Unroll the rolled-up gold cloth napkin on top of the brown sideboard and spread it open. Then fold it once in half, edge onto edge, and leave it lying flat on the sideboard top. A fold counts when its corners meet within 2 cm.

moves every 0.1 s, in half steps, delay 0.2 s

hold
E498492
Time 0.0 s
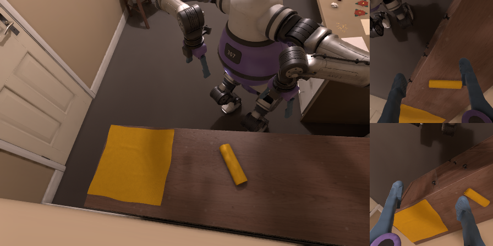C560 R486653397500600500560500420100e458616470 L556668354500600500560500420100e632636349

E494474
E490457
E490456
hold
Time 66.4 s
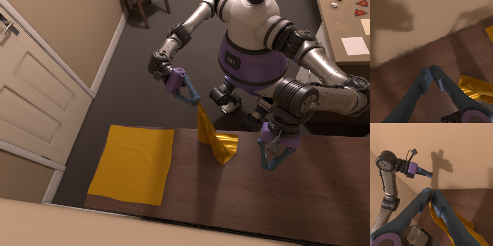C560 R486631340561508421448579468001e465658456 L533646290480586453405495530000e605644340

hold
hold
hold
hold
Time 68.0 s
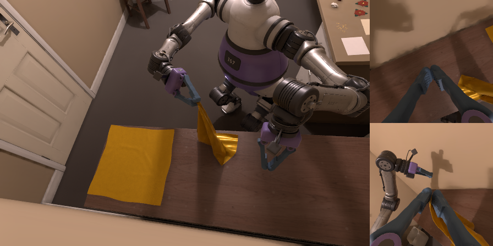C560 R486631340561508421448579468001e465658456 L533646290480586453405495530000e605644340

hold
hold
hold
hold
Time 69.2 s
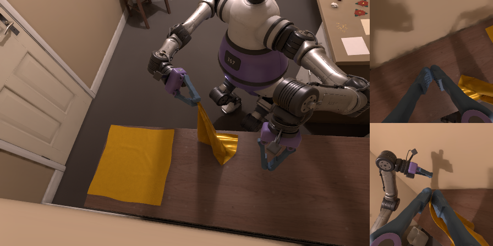C560 R486631340561508421448579468001e465658456 L533646290480586453405495531000e605644340

hold
hold
hold
hold
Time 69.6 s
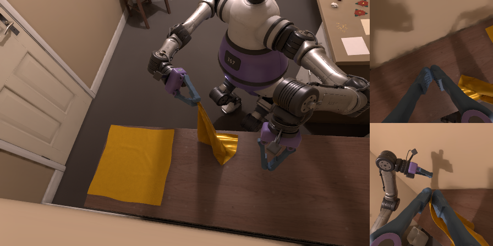C560 R486631340561508421448579468001e465658456 L533646290480586453405495530000e605644340

hold
hold
hold
hold
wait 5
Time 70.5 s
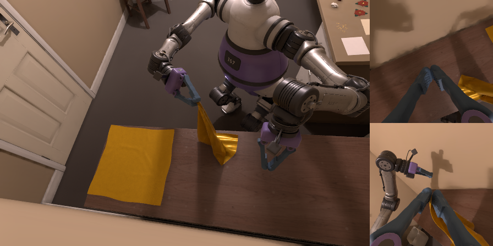C560 R486631340561508421448579468001e465658456 L533646290480586453405495530000e605644340

hold
hold
hold
hold
hold
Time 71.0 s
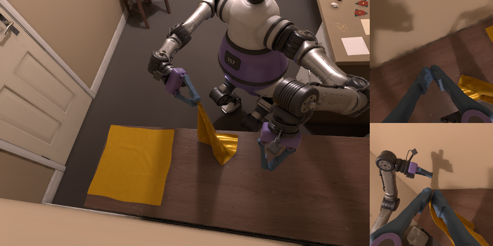C560 R486631340561508421448579468001e465658456 L533646290480586453405495530000e605644340

hold
hold
hold
hold
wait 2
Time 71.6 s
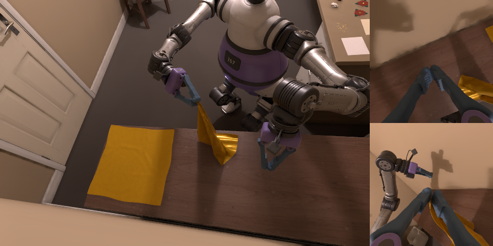C560 R486631340561508421448579468001e465658456 L533646290480586453405495530000e605644340

hold
hold
hold
hold
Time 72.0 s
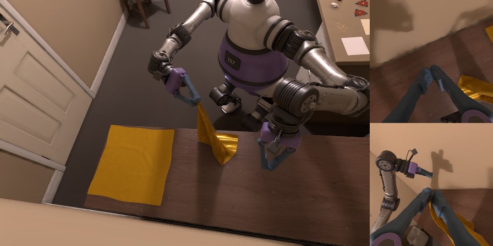C560 R486631340561508421448579468001e465658456 L533646290480586453405495530000e605644340

hold
hold
hold
hold
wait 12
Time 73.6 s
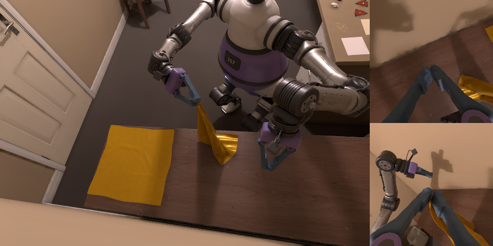C560 R486631340561508421448579468001e465658456 L533646290480586453405495530000e605644340

hold
hold
hold
hold
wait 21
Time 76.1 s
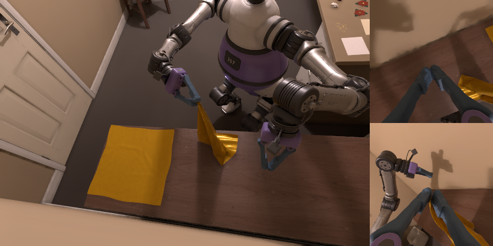C560 R486631340561508421448579468001e465658456 L533646290480586453405495531000e605644340

hold
hold
hold
hold
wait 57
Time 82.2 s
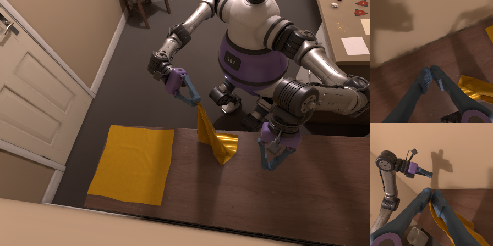C560 R486631340561508421448579468001e465658456 L533646290480586453405495530000e605644340

hold
hold
hold
hold
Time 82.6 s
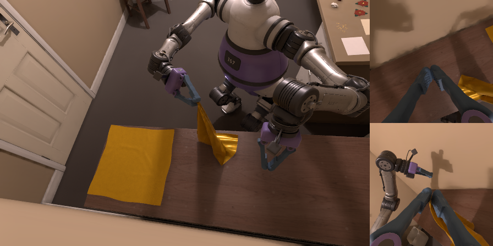C560 R486631340561508421448579468001e465658456 L533646290480586453405495530000e605644340

hold
hold
hold
hold
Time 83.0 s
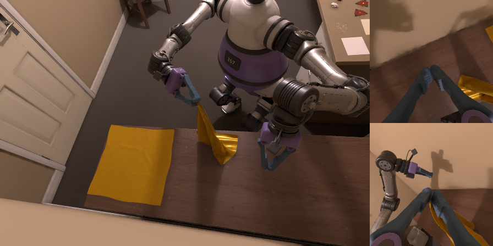C560 R486631340561508421448579468001e465658456 L533646290480586453405495530000e605644340

hold
hold
hold
hold
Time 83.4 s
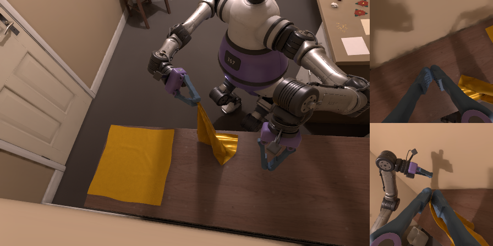C560 R486631340561508421448579468001e465658456 L533646290480586453405495530000e605644340

hold
hold
hold
hold
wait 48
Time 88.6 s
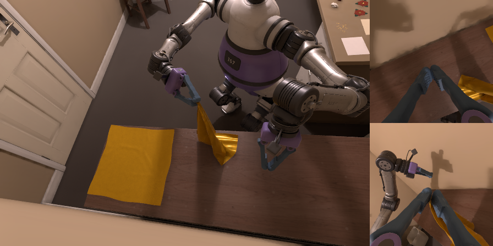C560 R486631340561508421448579468001e465658456 L533646290480586453405495531000e605644340

hold
hold
hold
hold
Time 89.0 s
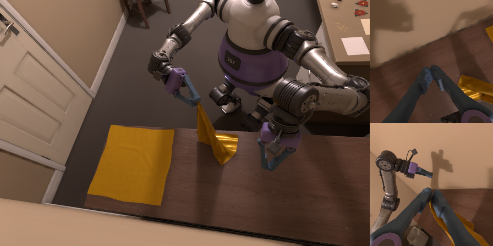C560 R486631340561508421448579468001e465658456 L533646290480586453405495530000e605644340

hold
hold
hold
hold
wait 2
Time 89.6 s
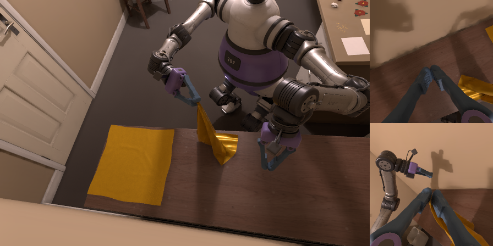C560 R486631340561508421448579468001e465658456 L533646290480586453405495530000e605644340

hold
hold
hold
hold
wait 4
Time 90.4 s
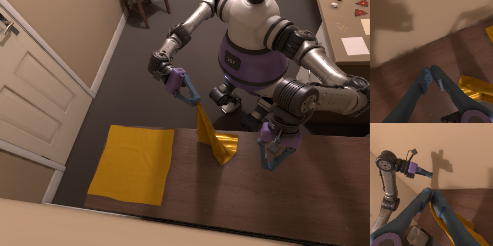C560 R486631340561508421448579468001e465658456 L533646290480586453405495531000e605644340

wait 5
L502504514505488506510
L503512530511476509520
L502520538515474510500
L499528542517472510530
L497540549517470508500
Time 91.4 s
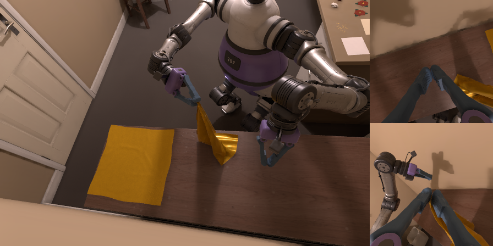C560 R486631340561508421448579468001e465658456 L533647294481587455402489519008e606644340

L498548553517470506510
L496554555519472506500
L494558555519472506500
L492558555517470506500e510510501
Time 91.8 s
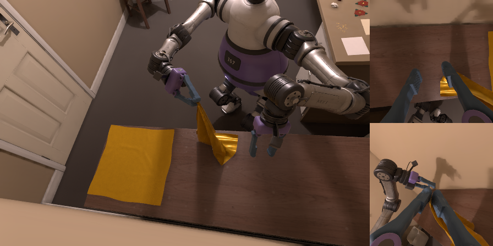C560 R486631340561508421448579468001e465658456 L532658307485592464402481492041e608648340

L492556553517468506500
L491552551517468504500
L491552549517470504500
L491552549517470504500
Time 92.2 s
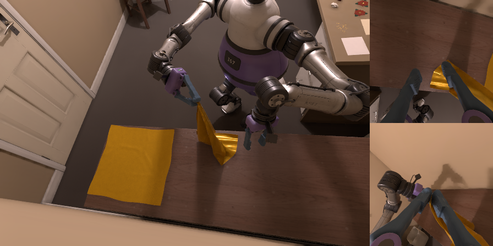C560 R486631340561508421448579468001e465658456 L530671319489595472408479466041e610651340

L491552551516468502500
L487552552516468500500
L487552548514468500500
L487552546514468500500
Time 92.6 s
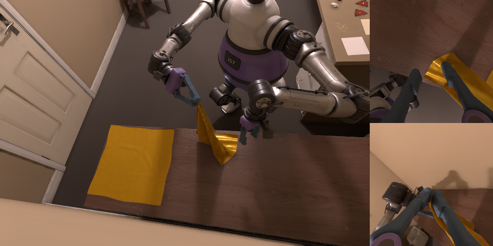C560 R486631340561508421448579468001e465658456 L528683330493598481420483443041e608654339

L488550541512468501500
L488546536512468501500
L487542532512468499500
L487540528510468499500e486504498
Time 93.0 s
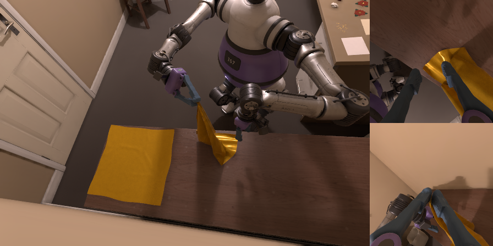C560 R486631340561508421448579468001e465658456 L525694340496599489437489423041e606657338

L488538521508468499500
L490534519508468499500
L490534517508468499500
L489532513508468499500
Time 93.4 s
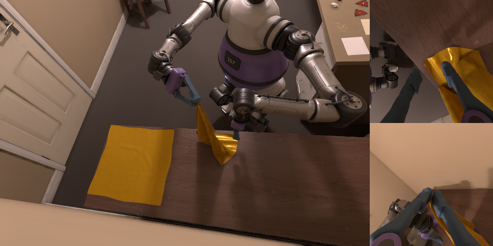C560 R486631340561508421448579468001e465658456 L523703345499600496458496409041e602658338

L491528509506472499500
L495516507504484500500
L498504502502494500500
hold
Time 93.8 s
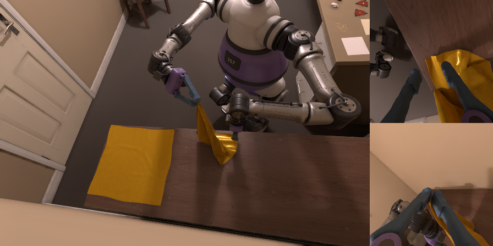C560 R486631340561509421448579468001e465658456 L521709347500600500477500403041e600660338

hold
L500500500
hold
hold
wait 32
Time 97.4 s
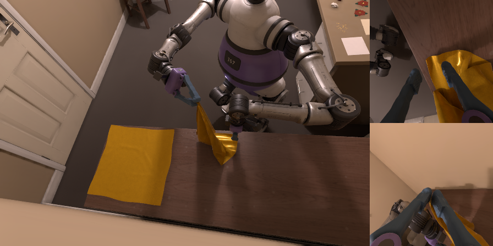C560 R486631340561508421448579468001e465658456 L521708347500600500477500403041e600660338

hold
hold
hold
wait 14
L505518513500504500490
